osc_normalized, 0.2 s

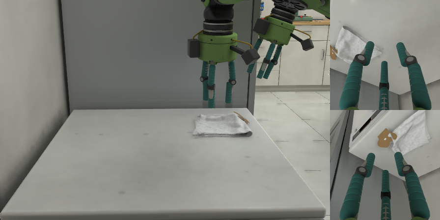R 454 75 990, 23 23 -95, -62 79 4, 41. L 418 322 971, 3 -4 -100, -35 93 -5, 47. Camera -81 1005 1199, 66 -69 -29, -72 -69 0

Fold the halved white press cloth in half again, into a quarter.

[0.000, 0.000, 0.000, 0.000, 0.000, 0.000, 0.19, 0.000, 0.000, 0.000, 0.000, 0.000, 0.000, 0.08]
